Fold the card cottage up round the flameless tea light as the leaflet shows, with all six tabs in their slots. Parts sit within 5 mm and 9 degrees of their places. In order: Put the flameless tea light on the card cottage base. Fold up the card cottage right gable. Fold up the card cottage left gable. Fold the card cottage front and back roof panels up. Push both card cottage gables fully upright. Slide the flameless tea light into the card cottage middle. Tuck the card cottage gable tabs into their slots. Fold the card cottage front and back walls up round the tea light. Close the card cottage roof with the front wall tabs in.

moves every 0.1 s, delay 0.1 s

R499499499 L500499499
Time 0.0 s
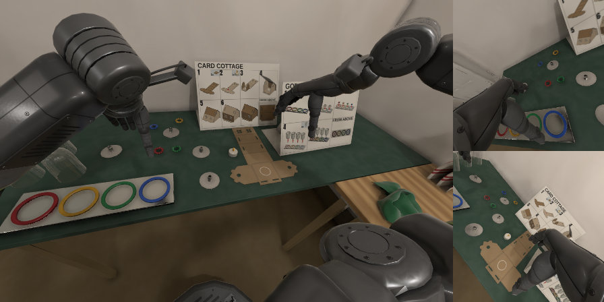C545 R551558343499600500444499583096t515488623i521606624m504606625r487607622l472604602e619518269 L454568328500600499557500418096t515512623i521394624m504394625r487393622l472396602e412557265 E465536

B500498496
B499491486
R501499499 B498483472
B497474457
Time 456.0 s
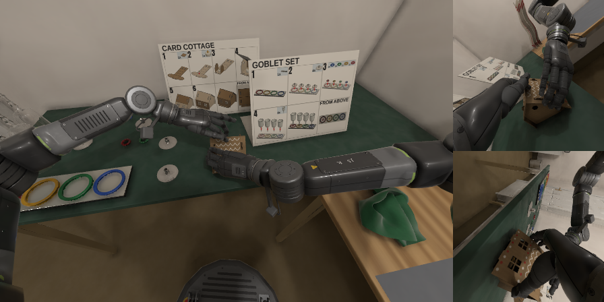C551 R499602325489550586401499488096t516484621i521611622m504610624r488607621l473601604e601552283 L482594336531595504406532489000t553400582i529398625m503396625r482356598l460378587e387560283 E503540

R500496497 Lm502507501
R500497497t496511502i499488504r499499500
Lm502505501
R500498498 Lm502504501
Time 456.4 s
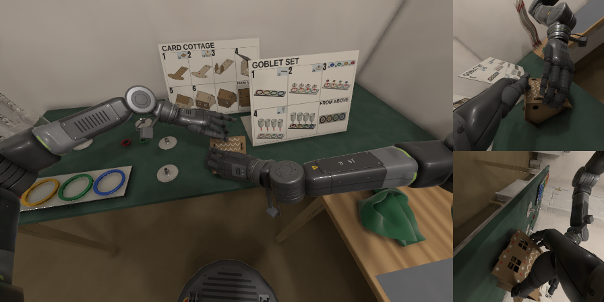C550 R499602325489550586401499488096t516484621i521610622m504610624r487605622l473601604e601552283 L482594336532595504406532489000t553400582i530398625m504399625r482356598l460378587e386560283 E503540

Lm502503501
Lm502502501
Ri500488504r501498500 L500502499m502501500
R500497498 Lm501500500
R500497497 L501503499m501499499
R500497497 L501504499
R500497497t495511502r500498500 Lm500499499
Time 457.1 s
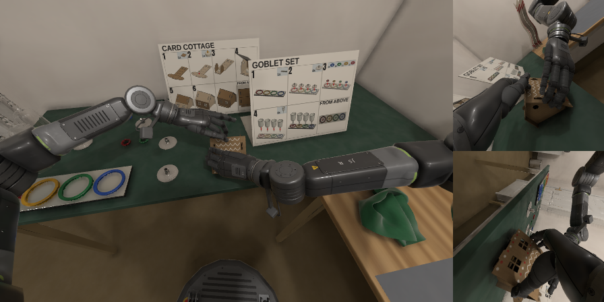C550 R499601325490550586401499488096t516484621i521610622m504610624r488603622l473601604e601552283 L482594336532595504406532489000t553400582i530397625m504398625r482356598l460378587e386560283 E503540

R500497497 L501504499m500499500
R500496496 Li498502501m500499501
Lm500500501
R500496497 Lm500502502
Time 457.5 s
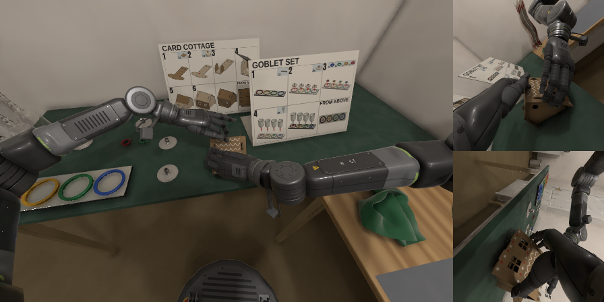C550 R499601324489550586401499488096t516484621i521610623m504609624r488601622l473601604e601552283 L482594336532595504406532489000t553400582i531396625m504396625r482356598l460378587e386560283 E503540

Rt501511502i500487503m500492501r500498500l499501500
R501499499t502497501i500506498m500504500r500506500l499504498 Lm501505501
Rm500506500 Lm502506500
Rt501496500l500503498 Lm503505500
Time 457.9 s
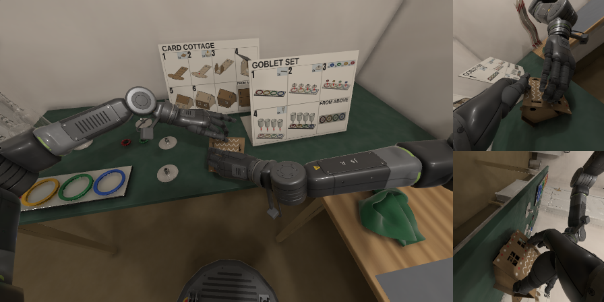C550 R499600324489549586401499488096t515488623i521603625m504605625r488606622l472604603e601551283 L482594337532595504406532489000t553400582i530398626m503396626r482356598l460378587e386561283 E503540

R500499499 L500499499500500500500m504505500
Rt500499500
Rt499500500 Lm504505500
hold
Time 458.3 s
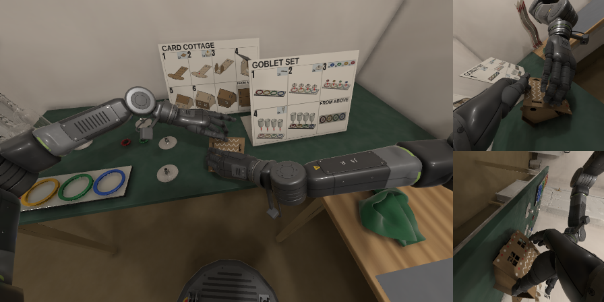C551 R499600323489549586401500488096t515487623i521606624m504607625r488607622l472602603e601551283 L482594336533594504406533489000t553400582i530399626m505398625r482356598l460378587e386561283 E503540

R501499499 Lm502504500
R501499499 Lm501504500
R503496493 Lm500504500
R506492486 Lm499503500
R513491484 Li499500500m499503501
R520493488
